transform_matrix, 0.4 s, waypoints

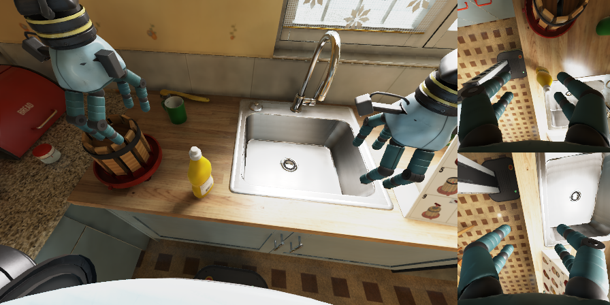R 348 -236 1206, 0 0 -100, 99 -12 0, 70, tips 19 -43 131, 19 43 131, -19 44 131, -19 -43 131. L 350 233 1256, 0 0 -100, 99 -16 0, 70, tips 19 43 131, 19 -43 131, -19 -43 131, -19 43 131. Base. Head 7 53. Camera 126 10 1488, 59 7 -80, 12 -99 0
right matrix: 0.124 0.992 0.000 0.348 0.992 -0.124 -0.002 -0.236 -0.002 0.000 -1.000 1.206; gripper: 0.070; thumb: 0.019 -0.043 0.131; index: 0.019 0.043 0.131; middle: -0.019 0.044 0.131; ring: -0.019 -0.043 0.131
left matrix: 0.156 0.988 0.001 0.350 0.988 -0.156 -0.002 0.233 -0.002 0.001 -1.000 1.256; gripper: 0.070; thumb: 0.019 0.043 0.131; index: 0.019 -0.043 0.131; middle: -0.019 -0.043 0.131; ring: -0.019 0.043 0.131
base: 0.000 0.000 0.000
head: 0.121 0.933

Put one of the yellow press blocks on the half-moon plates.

right matrix: 0.124 0.992 0.000 0.349 0.992 -0.124 -0.002 -0.236 -0.002 0.000 -1.000 1.206; ring: -0.019 -0.044 0.131
left matrix: 0.156 0.988 0.001 0.350 0.988 -0.156 -0.001 0.233 -0.001 0.001 -1.000 1.256; index: 0.019 -0.044 0.131
base: 0.005 -0.109 -0.026
